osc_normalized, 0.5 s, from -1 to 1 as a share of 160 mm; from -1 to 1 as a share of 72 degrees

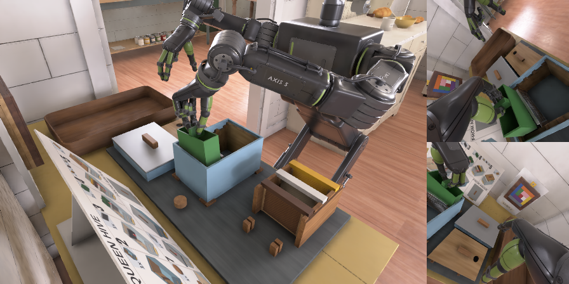R 440 -250 239, 0 0 -100, 100 0 0, 96, tips 15 -12 123, 23 106 124, 6 106 125, -10 40 66, -21 39 60. L 566 -13 194, 16 8 -98, 0 100 8, 8, tips 16 -35 124, 24 -58 125, 6 -58 125, -10 -43 56, -22 -42 51. Base. Camera 908 446 549, -54 -62 -57, -75 66 0

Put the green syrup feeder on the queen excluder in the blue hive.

[0.000, 0.001, 0.000, 0.000, 0.000, 0.000, -1.00, 0.000, 0.000, 0.000, 0.000, 0.000, 0.000, 0.000, 0.000, 0.000, 0.000, 0.000, 0.000, 0.000, 0.000, 0.000, -0.005, 0.018, -0.048, -0.019, 0.000, -0.002, 1.00, 0.000, 0.000, 0.000, 0.000, 0.000, 0.000, 0.000, 0.000, 0.000, 0.000, 0.000, 0.000, 0.000, 0.000, 0.000, 0.000, 0.000, 0.000]
